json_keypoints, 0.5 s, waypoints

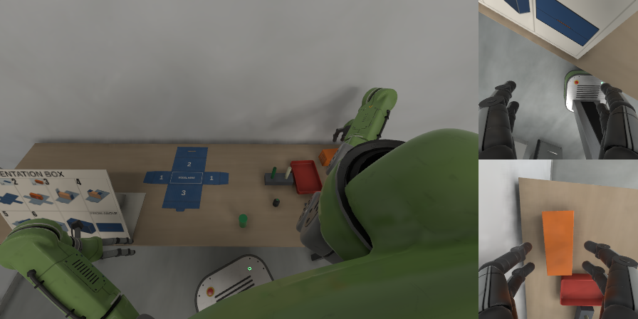R 342 -673 99, 0 0 -100, -94 35 0, 80, tips 18 -48 147, 18 48 146, -18 48 147, -18 -48 146. L 348 311 90, 0 0 -100, 0 -100 0, 126, tips 18 74 147, 18 -74 147, -18 -74 147, -18 74 147. Base. Camera 96 -34 749, 50 -25 -83, -45 -89 0
{"right": {"points": [341.4, -673.6, 219.2, 388.6, -690.7, 99.3, 294.6, -655.4, 99.2], "thumb": [18.5, -48.1, 146.5], "index": [18.4, 48.4, 146.5], "middle": [-18.4, 47.7, 146.6], "ring": [-18.4, -48.2, 146.2]}, "left": {"points": [348.1, 311.0, 209.5, 347.7, 238.1, 89.5, 348.0, 384.2, 89.6], "thumb": [18.4, 74.0, 146.6], "index": [18.4, -74.1, 146.5], "middle": [-18.4, -74.1, 146.5], "ring": [-18.4, 74.1, 146.5]}, "base": [0.0, 0.0, 0.000]}

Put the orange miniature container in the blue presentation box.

{"right": {"points": [339.9, -672.9, 152.6, 387.3, -691.0, 32.8, 293.1, -655.6, 32.4], "index": [18.4, 48.8, 146.3], "middle": [-18.4, 48.0, 146.6], "ring": [-18.4, -48.8, 146.1]}, "left": {"points": [348.5, 311.0, 209.3, 348.1, 238.1, 89.3, 348.5, 384.2, 89.4]}}
